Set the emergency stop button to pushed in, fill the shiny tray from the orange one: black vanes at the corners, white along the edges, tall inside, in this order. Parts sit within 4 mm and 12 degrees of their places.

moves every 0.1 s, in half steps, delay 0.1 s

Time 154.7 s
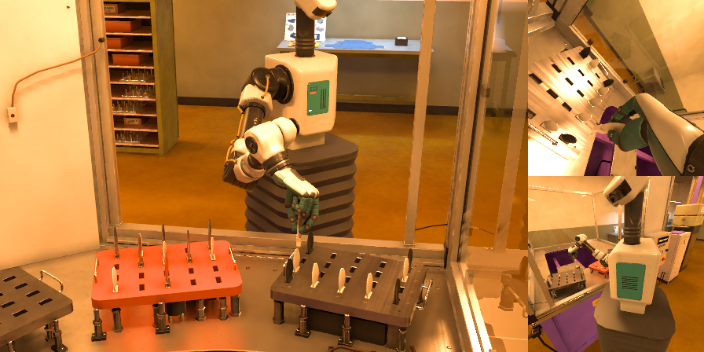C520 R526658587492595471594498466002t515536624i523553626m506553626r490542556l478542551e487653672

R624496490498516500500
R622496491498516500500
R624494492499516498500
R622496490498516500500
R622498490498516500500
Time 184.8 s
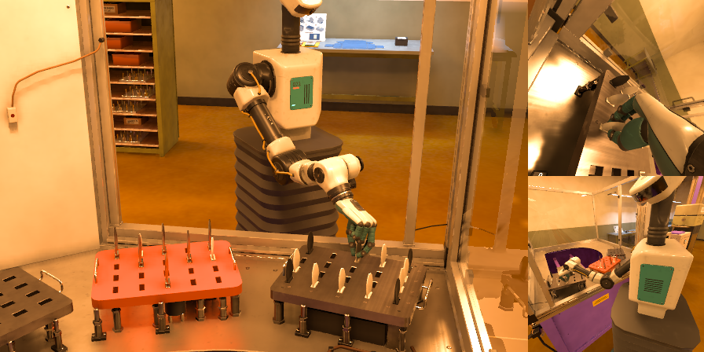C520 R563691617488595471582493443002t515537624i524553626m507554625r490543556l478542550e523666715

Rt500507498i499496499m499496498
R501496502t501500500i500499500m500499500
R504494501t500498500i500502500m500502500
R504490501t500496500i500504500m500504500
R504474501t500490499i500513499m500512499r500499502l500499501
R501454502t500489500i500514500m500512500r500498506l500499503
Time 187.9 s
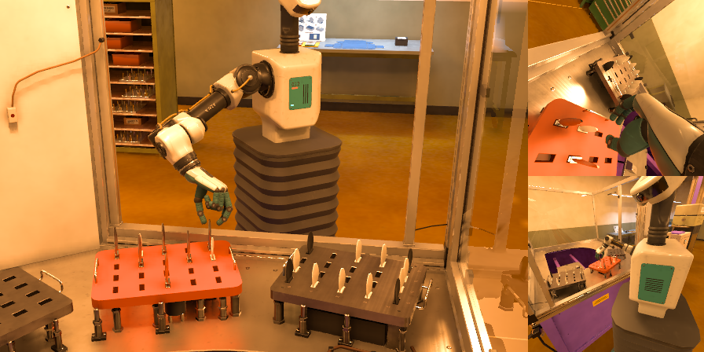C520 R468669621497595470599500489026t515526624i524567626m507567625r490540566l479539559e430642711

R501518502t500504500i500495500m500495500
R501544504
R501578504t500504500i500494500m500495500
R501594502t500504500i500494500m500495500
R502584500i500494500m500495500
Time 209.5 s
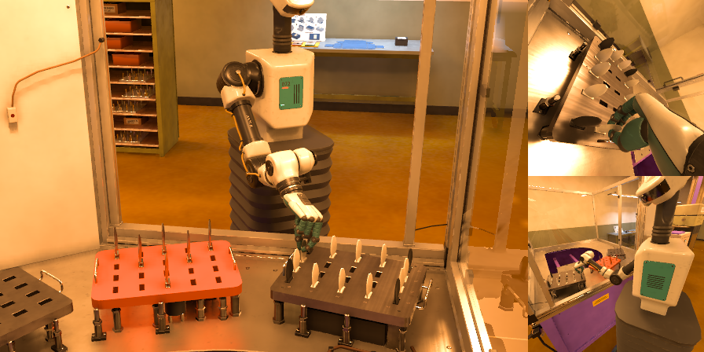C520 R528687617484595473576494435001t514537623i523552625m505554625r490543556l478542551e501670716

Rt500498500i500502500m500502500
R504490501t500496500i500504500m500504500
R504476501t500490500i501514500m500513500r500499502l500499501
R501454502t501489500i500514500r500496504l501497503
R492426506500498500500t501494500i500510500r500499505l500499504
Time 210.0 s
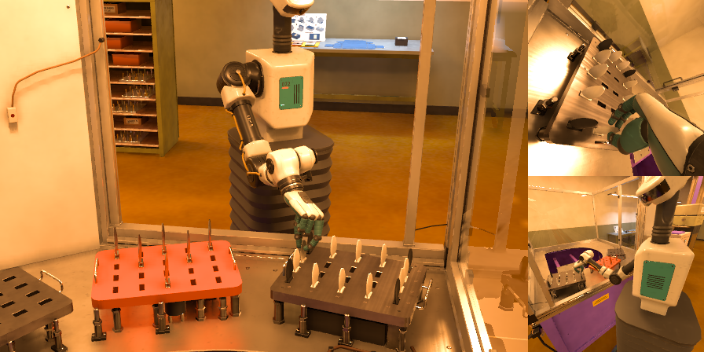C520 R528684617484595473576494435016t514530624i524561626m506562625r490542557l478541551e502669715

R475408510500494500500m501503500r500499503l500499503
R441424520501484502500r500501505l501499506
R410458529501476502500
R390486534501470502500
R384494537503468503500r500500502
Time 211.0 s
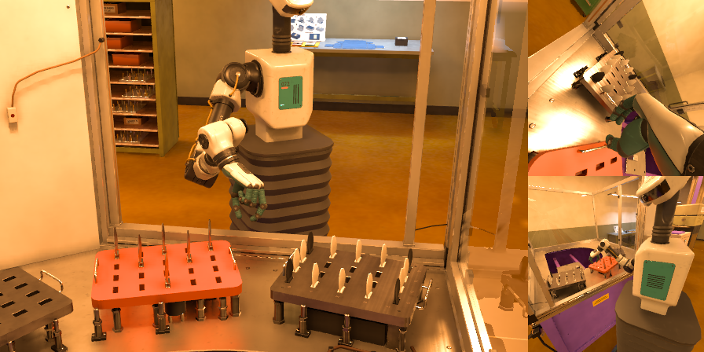C520 R488669629491595470595499469026t515526624i523567625m507567625r490540566l479539559e455667711

R392498537502470500500
R412496529502476500500
R439496522502484500500
R470496511502492499500
hold
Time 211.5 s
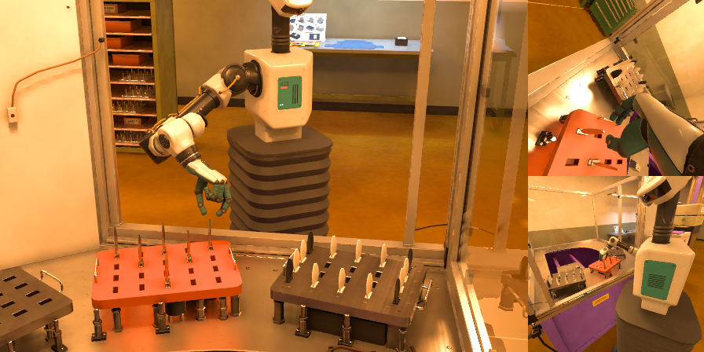C520 R466669636496595470599500488026t515526624i523567625m507567625r490540566l479539559e422649720

hold
hold
hold
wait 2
R501498502
R502498500
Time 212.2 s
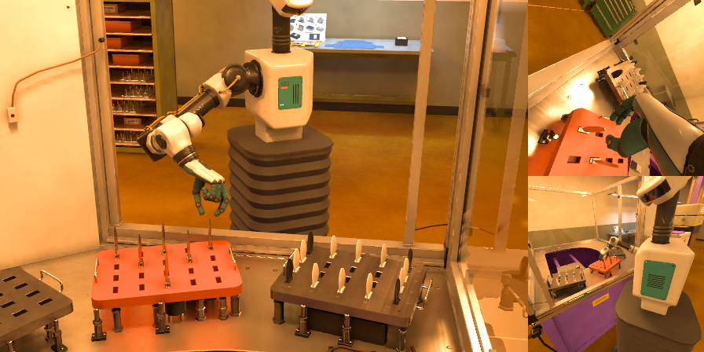C520 R466669636497596471599500489026t515526624i523567625m507567625r490540566l479539559e420647721

hold
hold
hold
R501516502t500503501i500495500m500495500
R501538502
R501568502t500504500i500494500
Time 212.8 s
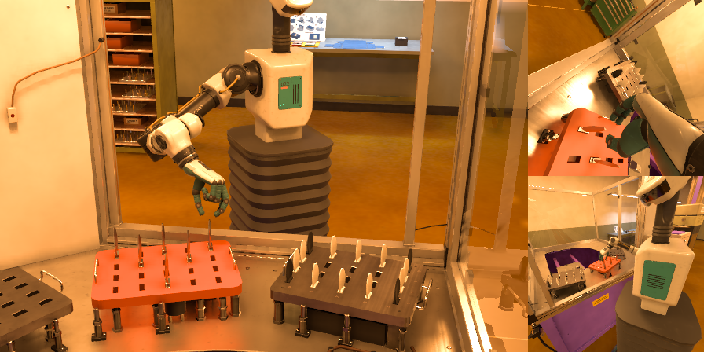C520 R466670635497596471599500489025t515526624i523567626m507567625r490540566l479539559e420648721

R501584502t500505500i500494500m500495500
R501576502t500505500i500494500m500495500
R501552502t500504500i500494500m500495500
R502522500t500505500i500494500m500495500
Rt500505500i500494500m500495500
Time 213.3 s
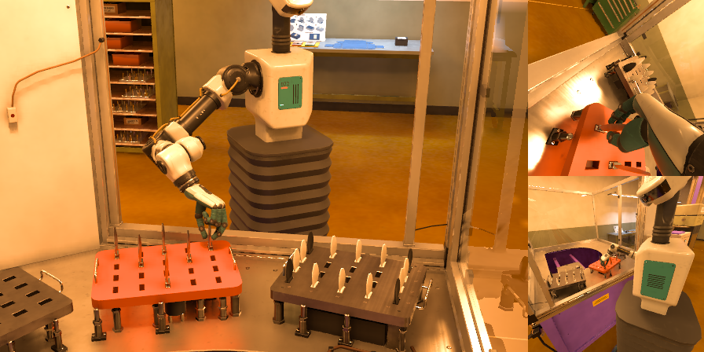C520 R466687635497596471599500489010t515533625i524557626m507558625r490540566l479539559e423656725

Rt500505500i500495500m500495500
Rt500502499i500498499m500499499
Rt501508497i499496498m499498498r500500499l500501499
Rt501513495i498494497m499495497r500500497l500500498
Rt502517494i498495497m499494497l501500497
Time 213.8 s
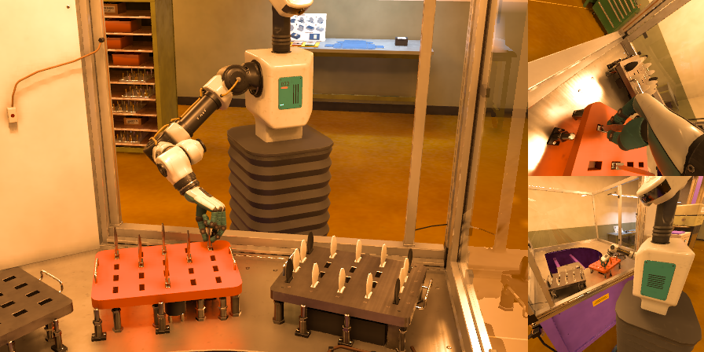C520 R465688635497596471599500489004t515535625i524551626m507555625r490540566l479539559e423656725

Ri499495497r500500497l501500497
Ri499495497m500496498r500500497
Rt502515495i499495497r500500497l500500498
R501490502i499495497r500500497l500500498
R501482502
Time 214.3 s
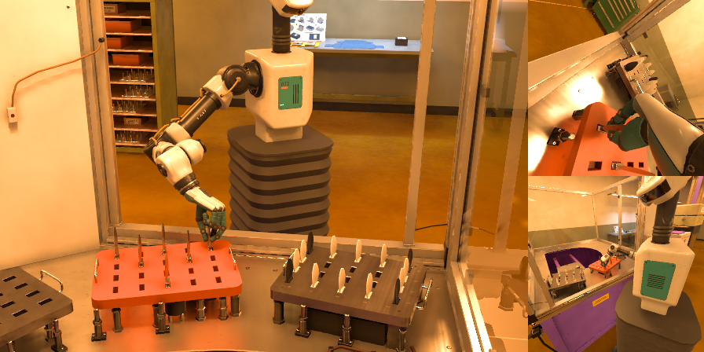C520 R466688635497596471599500489002t515536624i523551626m506554624r490540561l479539555e423656725

R501468502i499495497r500501497l500501498
R501450502
R501420502
R504394501i498496497r499501498l500501499
R517382498500502502500
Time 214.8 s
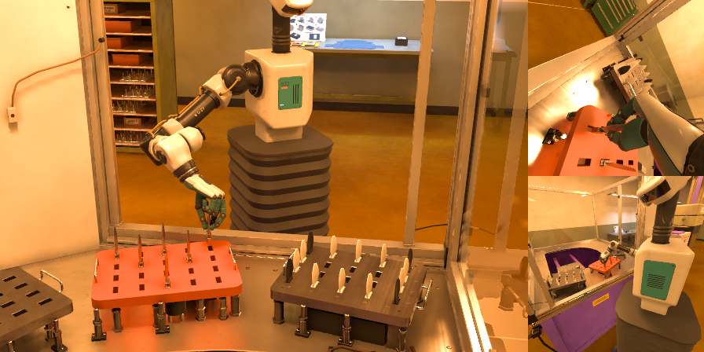C520 R465677635497596471599500489002t514536624i524550626m506554625r491541558l479540553e421652723

R535390492500504500500
R566418484500510500500i498493497r500501499l500501499
R591448473500516498500
R611476468499520498500
R618490466498522500500
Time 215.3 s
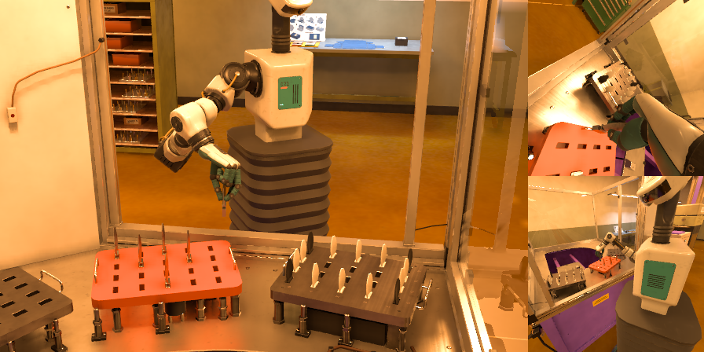C520 R479657631495596471598499481002t515537624i523553626m506555625r490542556l478542551e434653711

R619496468498522500500
R619496468498522500500
R617496470498522500500
R615498469498522500500
R615498469498522500500
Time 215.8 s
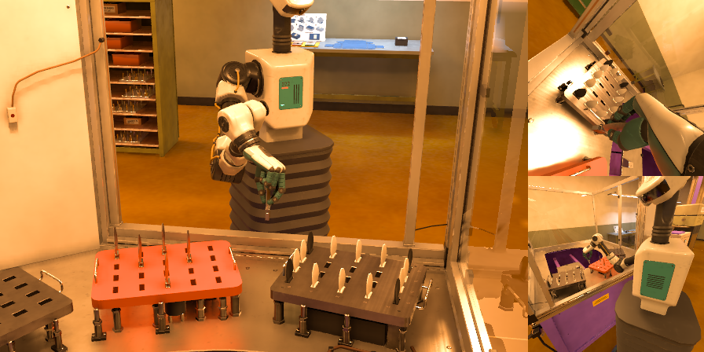C520 R507656623491596472593497463002t515537624i523553626m506555625r490542556l478542551e475661702

R615500469498520500500
R615502469498520500500
R613508471498520500500
R597530475496518499500
R577558480496514499500
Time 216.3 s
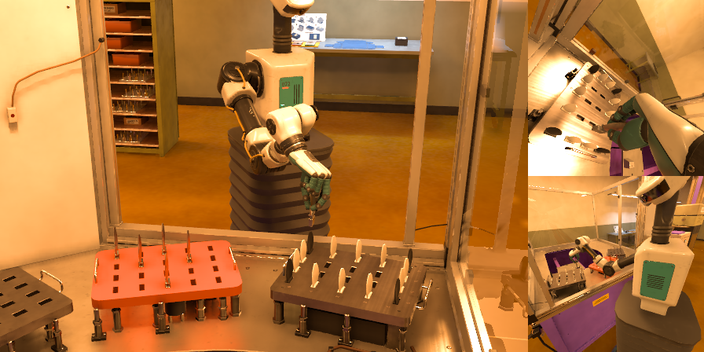C520 R535657615488596474585497448002t515537624i523553626m506555625r490542556l478542551e505654703

R544584488498508501500
R520592495498504501500
R502582500
R499562504
R499532504
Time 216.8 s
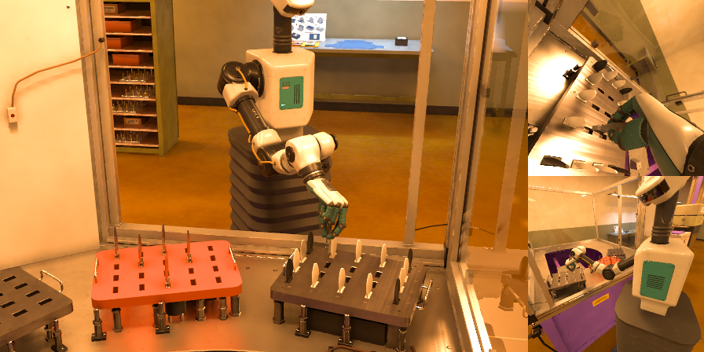C520 R543676612486595473582496443002t515537624i523553626m506555625r490542556l478542551e511657708

hold
hold
hold
R502504500500502500500
R502512499500504500500
R502516499
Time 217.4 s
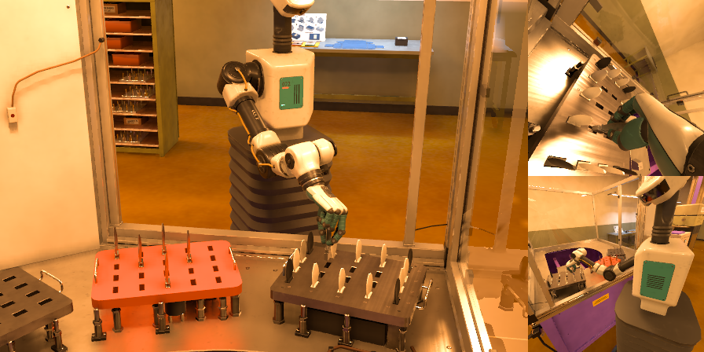C520 R542680612486595473582496443002t515537624i523553626m506555625r490542556l478542551e510659710

R502512500
R500508500
R500508500
R500508500
R502506500
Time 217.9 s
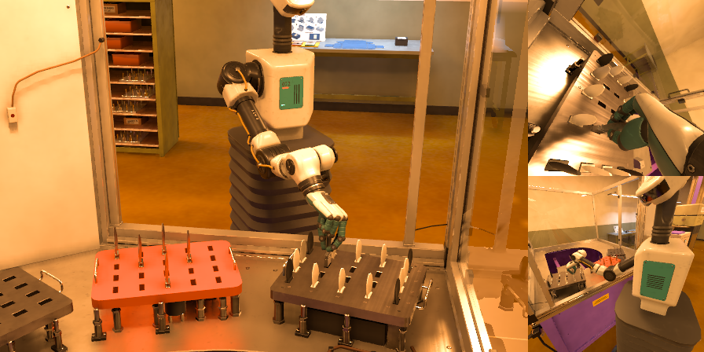C520 R542684611485595473581496442002t515537624i523553626m506555625r490542556l478542551e510660710

hold
hold
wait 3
R501494504
hold
hold
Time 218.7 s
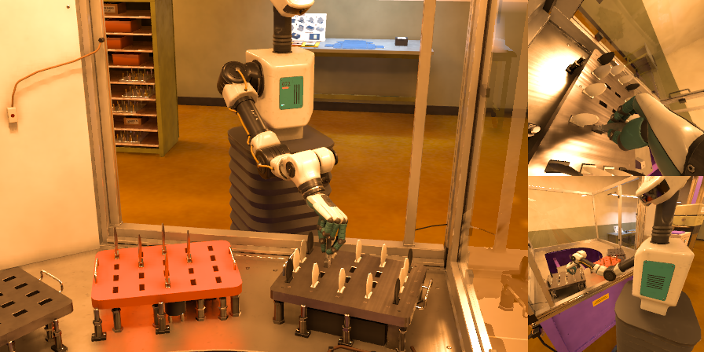C520 R543685611485595473581496442002t515537624i523553626m506555625r490542556l478542551e510660710

Rt501513495i498491496r500501500
hold
hold
R501506504
R501516504
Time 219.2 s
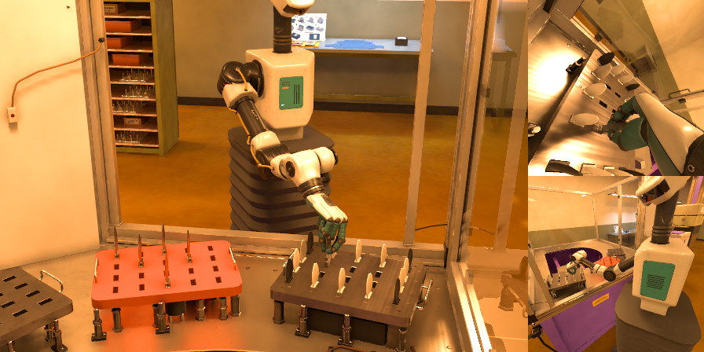C520 R543685611486595473581496442002t515537624i523553625m506555625r490543556l478542551e510660710

R501518504
R501510502
hold
hold
hold
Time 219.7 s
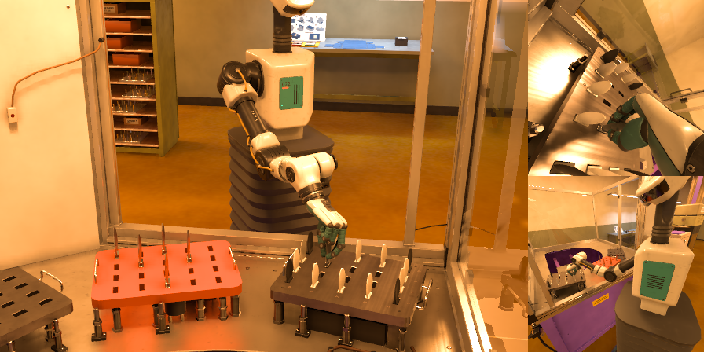C520 R543688611485595473581496442002t515537624i523553625m506555625r490543556l478542551e510661711

R501496502t500510497i499494498m500496499
R503496503t500503499i500498499m500499499
R504494501t500499500i500501500m500501500
R504488501t500497500i500503500m500503500
R504472501t500495500i500505500m500505500
R503450503t500489500i500514500m500511500r500498503l501498502
R501420502t500491500i500512500r500497504l501497503
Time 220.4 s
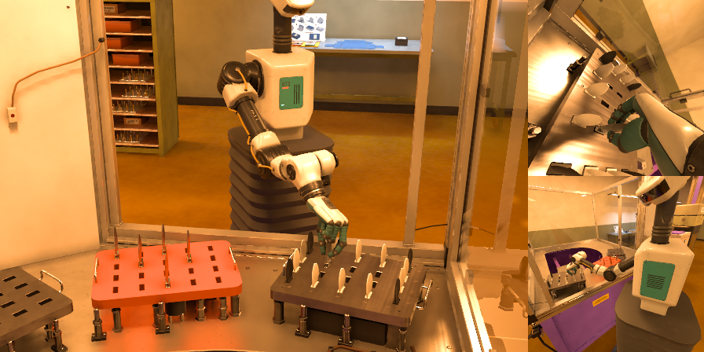C520 R543685611486595473581496442010t515533624i524557625m507559625r490543556l478542551e510660710

R495398505t500495500r500499505l500498505
R467404510500496500500i500502500r500499503
R432434516502490500500l500500502
R400468520501486502500r500500502l501500502
R385488521501484502500r500500502
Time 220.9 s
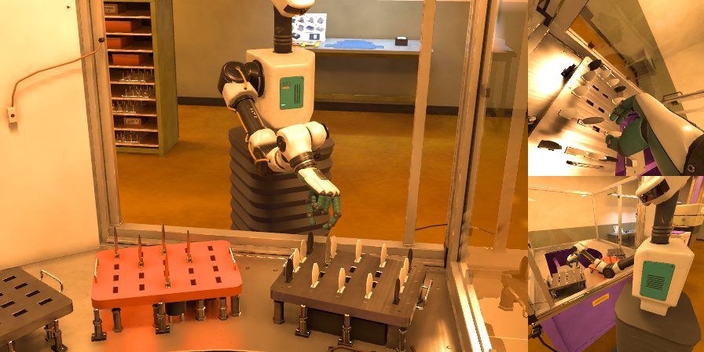C520 R535667613486595473584496445026t515526624i524567625m507567625r490540562l478539556e508656706

R379500523502484500500
R378502525502484500500r500500502l500500502
R380502526502484500500r500500502
R383502524501484502500r500500502
R381502524501484502500l500500501
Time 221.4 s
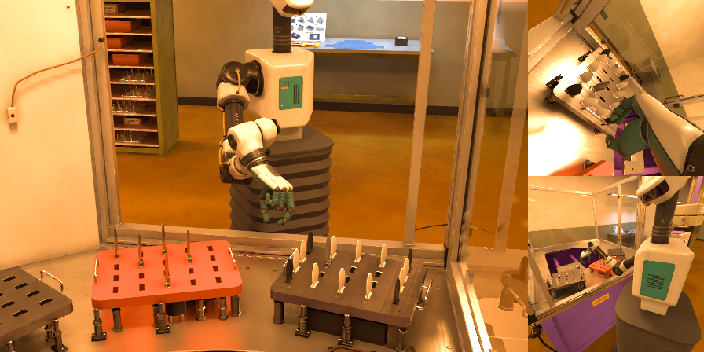C520 R506667618489595471590497457026t515526624i524567625m507567625r490540565l479539559e482664704

R381502524502482500500r500500501
R379500523502482500500
R381500524502484500500
R383500524500484500500
R383500524500484500500
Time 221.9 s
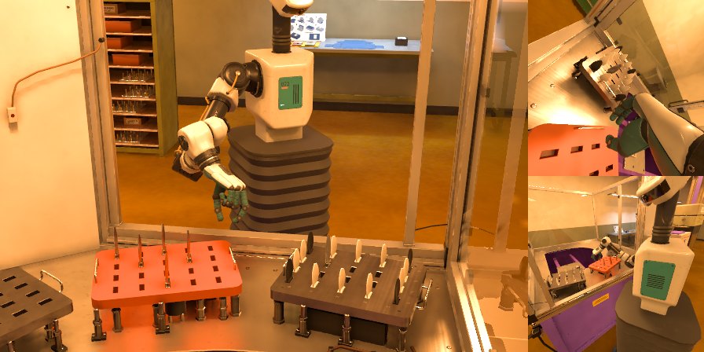C520 R476668622492595471595499470026t515526624i524567625m507567625r490540566l478539560e447660709

R383500524502484500500
R381500524502484500500
R383500524502484500500
R385498523500484502500
R411498519500488500500
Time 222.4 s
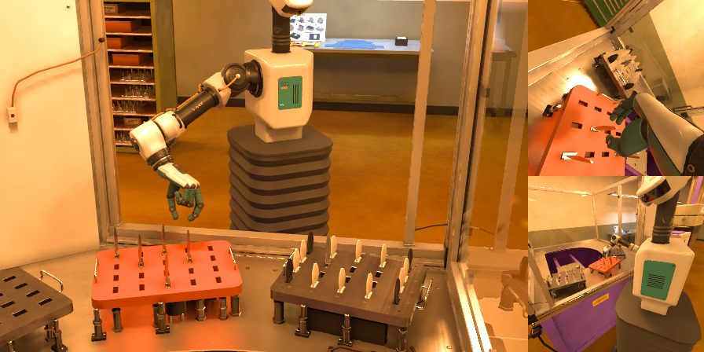C520 R447669628495595471599500484026t515526624i524567625m507567625r490540566l478539560e419643719

R437498513500492500500
R469498509502496500500
hold
hold
hold
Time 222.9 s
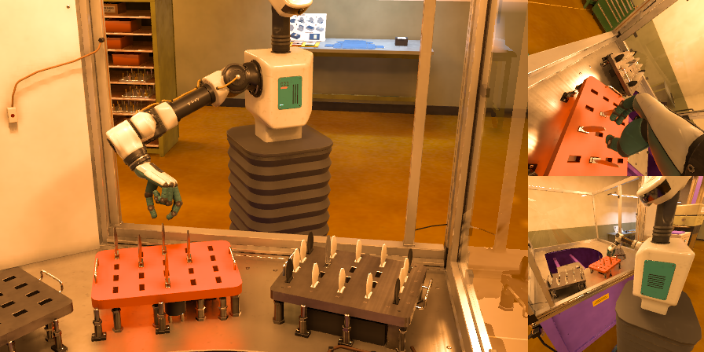C520 R435669630497596471599500489026t515526624i524567625m507567625r490540566l478539560e413635722

hold
hold
R501498502
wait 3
R501516502t500504500i500495500m500495500
R501538502
R502570500t500504500i500494500
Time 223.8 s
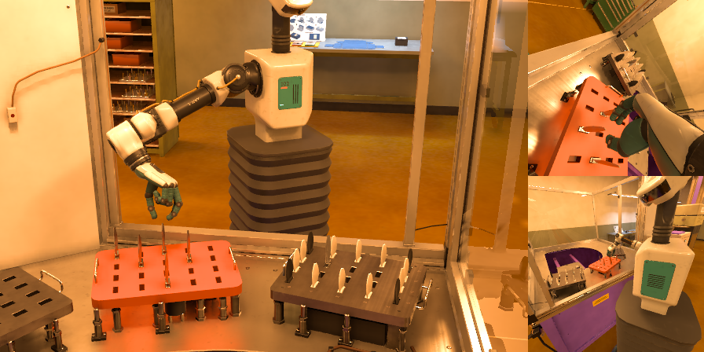C520 R435670630497596471599500489025t515527624i524566626m507567625r490540566l478539560e413636722

R502584500t500504500i500494500m500495500
R504576501i500494500m500495500
R503550503t500503500i500494500m500495500
R503522503t500504500i500494500m500495500
Rt500504500i500494500m500495500
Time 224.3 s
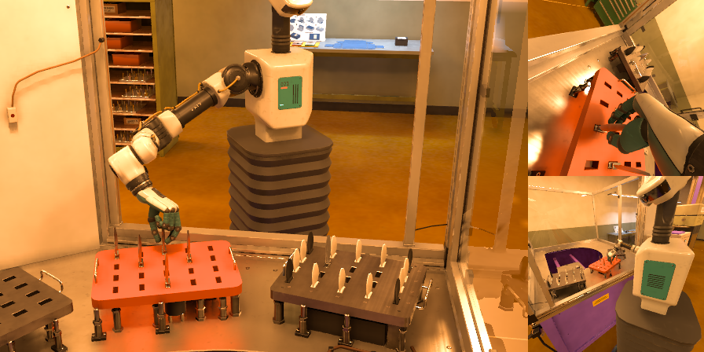C520 R435687629497596471599500489010t515532624i524557626m507558625r490540566l478539560e416644722

Rt500504500m500495500
R501496502t500499500m500497500
Rt501505498i499496498m499498498
Rt501511496i498494497m499497497r500500497l501500498
Rt502516495i498494497m499495497
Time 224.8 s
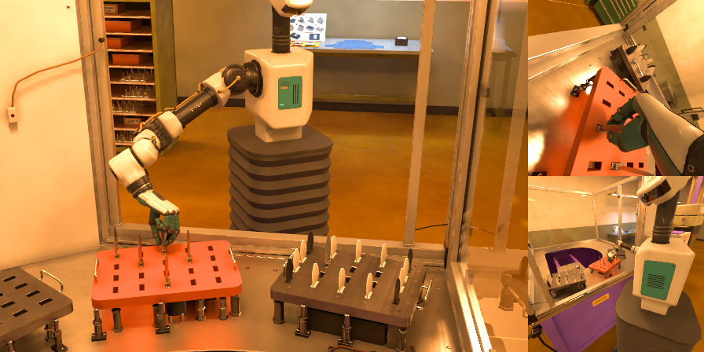C520 R435688629497596471599500489004t515534624i524552626m507554625r490540566l478539560e417644722

Rl501501497
Rr500500497l501500497
Rt501512496i498492497
R501490502m500494497r500500497l500500498
R501482502r500500497l500500498
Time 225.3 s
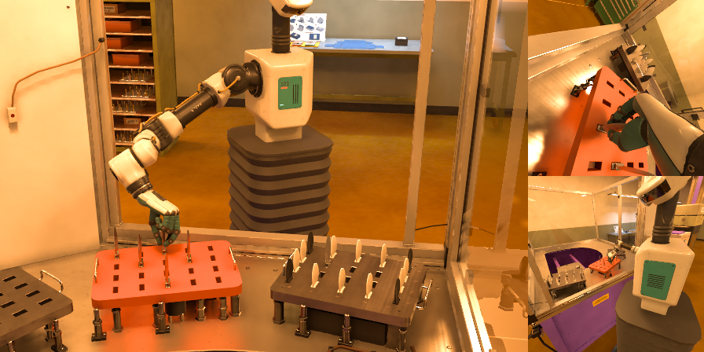C520 R435689629497596471599500489002t515536624i524552626m506554625r490540561l479539556e417644722

R501464502
R501444502r500501497l500501498
R501412502
R505390503
R523380500500502500500r499501499l500501498
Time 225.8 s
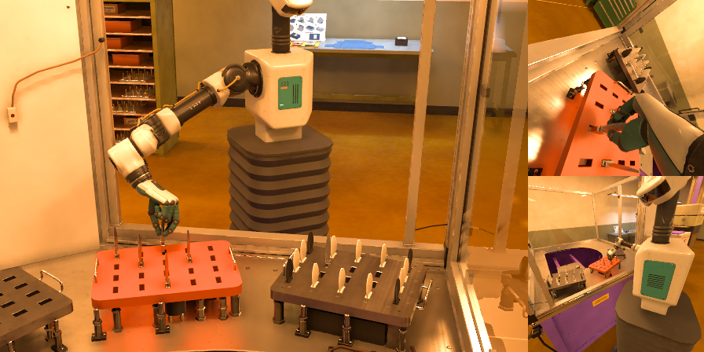C520 R435679629497596471599500489002t515536624i524552625m506554625r491541558l479540553e414640722

R545390495500504500500
R580420487498508500500
R608454482498512500500r500501499l500501499
R623482479500514498500
R625492478500514498500
